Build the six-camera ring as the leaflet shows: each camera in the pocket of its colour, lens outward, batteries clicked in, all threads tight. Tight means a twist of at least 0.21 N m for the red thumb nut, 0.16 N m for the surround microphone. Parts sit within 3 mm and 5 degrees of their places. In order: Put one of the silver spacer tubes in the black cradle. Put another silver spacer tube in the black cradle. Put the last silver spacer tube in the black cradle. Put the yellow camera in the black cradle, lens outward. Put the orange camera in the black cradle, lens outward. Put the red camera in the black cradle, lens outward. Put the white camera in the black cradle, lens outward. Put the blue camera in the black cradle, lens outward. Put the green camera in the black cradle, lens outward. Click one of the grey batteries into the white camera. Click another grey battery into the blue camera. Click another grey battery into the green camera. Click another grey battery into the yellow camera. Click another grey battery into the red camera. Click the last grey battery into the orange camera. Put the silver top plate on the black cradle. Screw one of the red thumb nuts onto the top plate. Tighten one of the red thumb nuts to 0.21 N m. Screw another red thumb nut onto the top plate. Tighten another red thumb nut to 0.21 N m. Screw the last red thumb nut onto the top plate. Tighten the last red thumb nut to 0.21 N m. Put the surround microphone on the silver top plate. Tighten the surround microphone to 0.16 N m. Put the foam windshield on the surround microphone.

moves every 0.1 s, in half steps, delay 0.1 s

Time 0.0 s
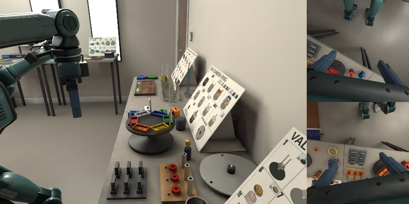C522 R447553383500600500463500593110e401507323 L409549452500600500463500593110e379528512

hold
R500494500 L500494500
R500482500e500482500 L500482500e500482500
R500466500e500464500 L500466500e500464500
R500452500e500454500 L500452500e500454500
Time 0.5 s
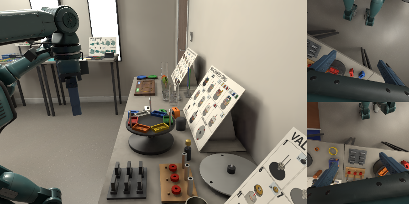C522 R447550383500600500463500593110e401505324 L409546452500600500463500593110e379527512

R500444500e500454502 L500446500e498452498
R500450500e500456502 L500450500e500454498
R500456500e500456500 L500456500e500456500
R500460500e500456500 L500458500e500458500
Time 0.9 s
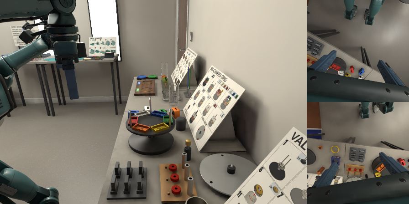C522 R447540382500600500463500593110e401496324 L409536452500600500463500593110e379517511

R500460500e500458500 L500460500e500458502
R500472500e501462496 L500472500e501464504
R500486500 L500488500
hold
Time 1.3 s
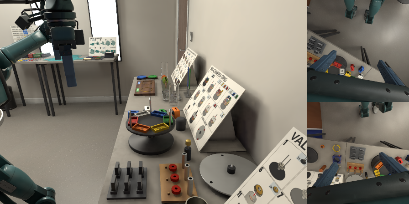C522 R447533383500600500463500593110e401487324 L409529452500600500463500593110e379508512

hold
hold
hold
B501500499
R500500500 B507502495
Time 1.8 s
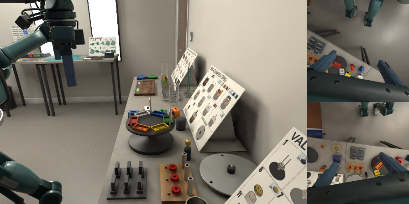C522 R447533382500600500463500593110e401486323 L409529452500600500463500593110e379508512

B518504486
B531507476
B543510468
B553512461
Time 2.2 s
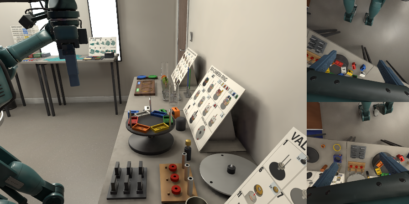C522 R450533382500600500466500594110e403486325 L416529453500600500467500594110e388508514

B560513456
B564513451
B565513451
B564513451
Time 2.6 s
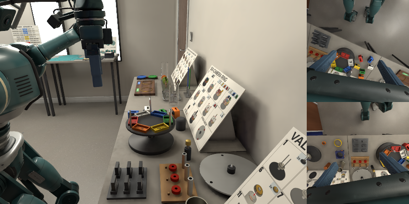C522 R467533381500600500478500598110e412486329 L441529455500600500479500598110e421508519

B561512454
B555511458
B546510465
B535508473
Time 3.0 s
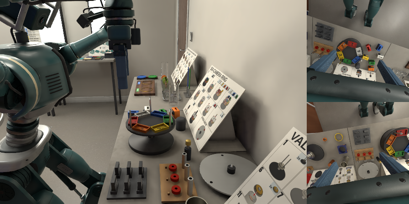C522 R484533376500600500492500600110e422486333 L468529453500600500492500600110e457508519

B524506482
B511503491
hold
hold
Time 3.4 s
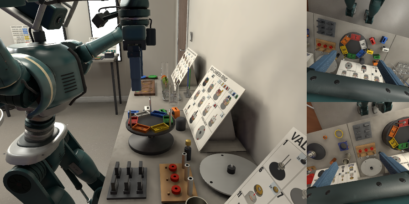C522 R491533373500600500498500600110e427486334 L480529451500600500498500600110e472508518

hold
hold
hold
hold
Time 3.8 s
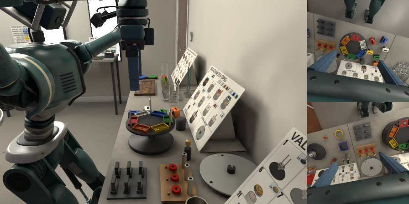C522 R490533373500600500498500600110e427486334 L479529451500600500498500600110e471508518

hold
hold
E500501
E507513
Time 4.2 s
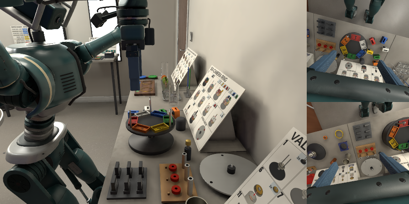C522 R490533373500600500498500600110e427486334 L479529451500600500498500600110e472508518

E519537
E531558
E533563
E525547
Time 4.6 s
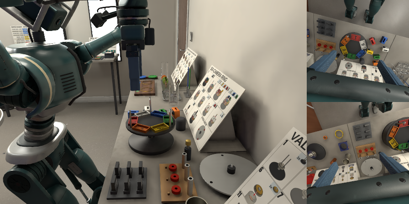C522 R490533373500600500498500600110e427486334 L479529451500600500498500600110e472508518

hold
hold
hold
hold
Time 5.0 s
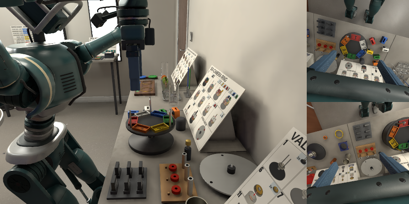C522 R490533373500600500498500600110e427486334 L479529451500600500498500600110e472508518

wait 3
R500500498
R498500492500502500500
R496498484500506498500
R494498476502508496500e480504490
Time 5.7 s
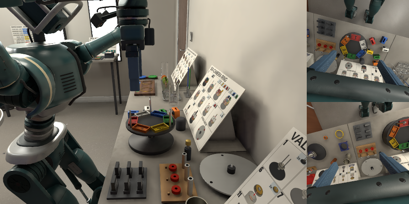C522 R490533372500600500499500600110e426487333 L479529451500600500498500600110e472508518

R493498468502510496500e474504488
R491498460502512496500e472508484
R489498452502516496500e468512479
R485502448504518496500e462518475
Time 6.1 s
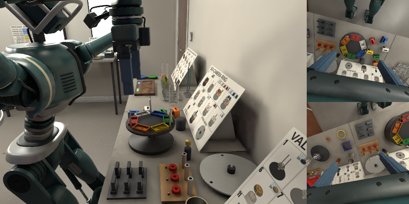C522 R488532365503600502507498600110e421488330 L479529451500600500498500600110e472508518

R481506444506518496500e458522473
R479510442508518496500e456528471
R477512442508520496500e456532471
R477520444510520496500e458538469
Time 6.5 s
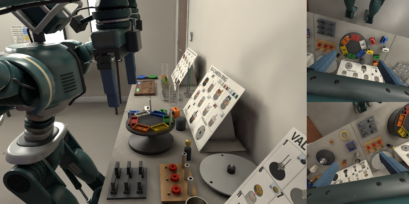C522 R484534353507600506520493598110e413493325 L479529451500600500498500600110e472508518

R475526448512518498500e458546469
R477534454514516498500e462552469
R479540460514516498500e466558469
R482546470516514500500e474562472
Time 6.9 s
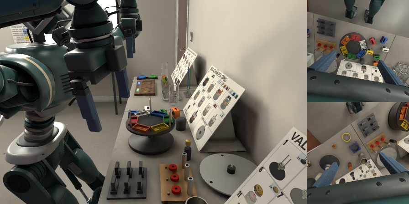C522 R479540343510598514532483593110e404502318 L479529451500600500498500600110e472508518

R486552482516510502500
R492556494518506502500e490570476
R498556506518502502500e500576476
R504556518516498502500e512574480
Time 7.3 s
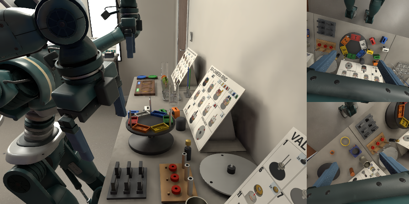C522 R477551340511596526538471588110e400516312 L479529451500600500498500600110e472508518

R510554530514496502500e524566486
R513550540514492502500e532566489
R517544550512488504500e542560493
R521536558510488504500e552550499
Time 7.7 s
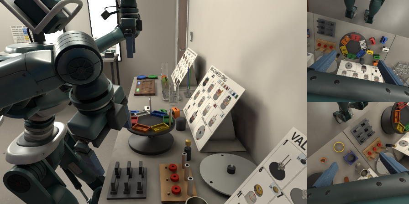C522 R479561346508593537535463586110e404531309 L479529451500600500498500600110e472508518

R523530564506486504500e556544503
R523522566502484502500e562532505 Le498498502
R523518568500482502500e564520507
R523510572496482502500e570510513 Le500502500
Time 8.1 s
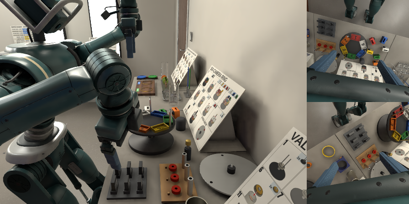C522 R484568359502591541527460588110e415540309 L479529451500600500498500600110e472507518

R521506570492482502500e570500515
R515504560490482500500e562490517 Le500500500
R513500554488482498500e558482519 Le498498500
R511498548484484498500e554476521 Le498500502
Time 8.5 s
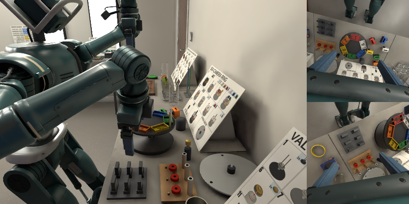C522 R487569373496594535515466593110e430541313 L479529451500600500498500600110e472507518

R509496544482486498500e552472523
R507496538482488496500e542468521
R506494528482490496500e538466523
R506494522482492496500e532466521
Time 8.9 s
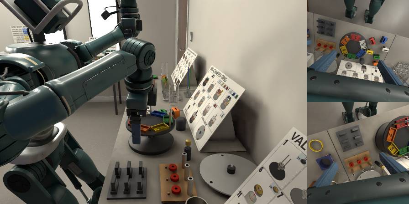C522 R489568382495597522505478597110e440535317 L479529451500600500498500600110e471507518

R506494518482492496500e528464520
R506494514484494496500e522466518
R504494510484494496500e516466516
R504494506486496496500e512470514
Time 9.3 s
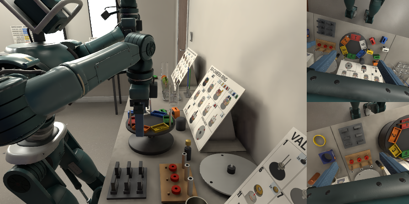C522 R491567385497600510500490600110e446528322 L479529451500600500498500600110e471507518

R502494504488498496500
R502496502492498498500e508482510
R502496502494498498500
hold
